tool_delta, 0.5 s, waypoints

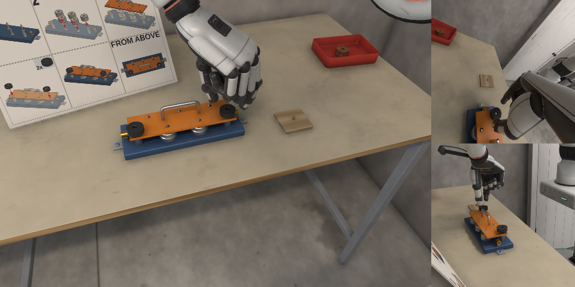R 26 409 529, 0 100 1, 93 0 -36, 26, tips 21 33 177, 22 100 178, 9 61 105, -14 57 94, -30 56 84. Camera 507, 0 72 70, 100 0 0

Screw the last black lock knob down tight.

R504520440500500473527t500480500i499520500m500500500r500500500l500500500
